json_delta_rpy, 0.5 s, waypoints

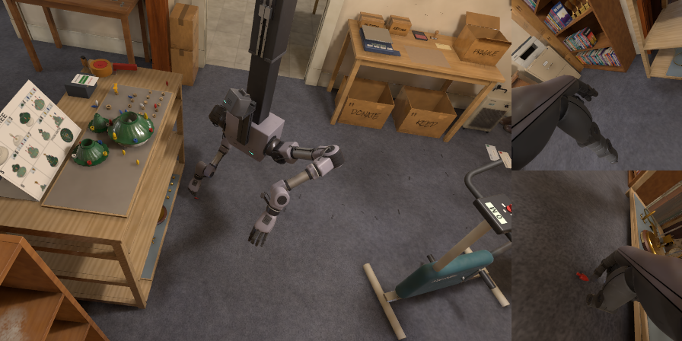R 172 -293 50, -10 -19 -98, 95 28 -15, 12, tips 15 27 124, 22 66 125, 5 44 74, -11 40 66, -27 37 59. L 488 386 677, 0 0 -100, -100 0 0, 96, tips 15 12 123, 26 -105 124, 5 -106 125, -16 -106 122, -40 -102 103. Base. Camera 1252 669 2083, -58 -28 -76, -57 81 14

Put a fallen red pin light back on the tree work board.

{"right": {"position": {"x": 16.6, "y": 19.2, "z": -2.0}, "rotation": {"roll": 10.8, "pitch": -5.7, "yaw": 6.6}, "thumb": {"thumb_x": 0.7, "thumb_y": 0.1, "thumb_z": 0.0}, "index": {"index_x": 0.1, "index_y": -0.1, "index_z": 0.0}, "middle": {"middle_x": 0.0, "middle_y": 0.0, "middle_z": 0.1}, "ring": {"ring_x": -0.1, "ring_y": 0.3, "ring_z": -0.2}, "little": {"little_x": 0.0, "little_y": 0.0, "little_z": 0.1}}, "left": {"position": {"x": 0.0, "y": -0.2, "z": -0.1}}}
